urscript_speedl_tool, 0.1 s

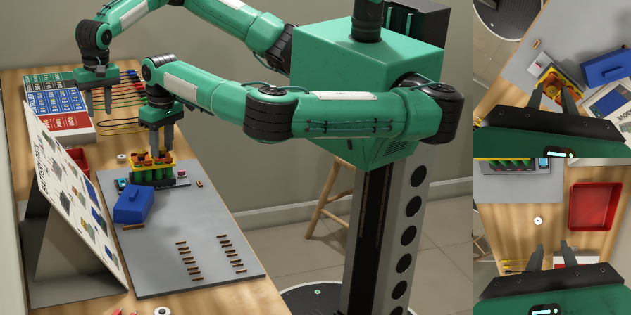R -339 775 1727, 1 100 0, -88 1 -47, 36. L -161 808 1581, -1 100 -1, -65 -1 -76, 36. Camera 1767, 1 46 89, 100 -3 0

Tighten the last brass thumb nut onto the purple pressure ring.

speedl(in_tool([0.000, 0.000, 0.000, 0.00, 0.00, 0.00]), a=5) # right
rq_move(171) # right
speedl(in_tool([0.003, 0.005, 0.000, 0.00, 0.02, -1.16]), a=5) # left
rq_move(172) # left
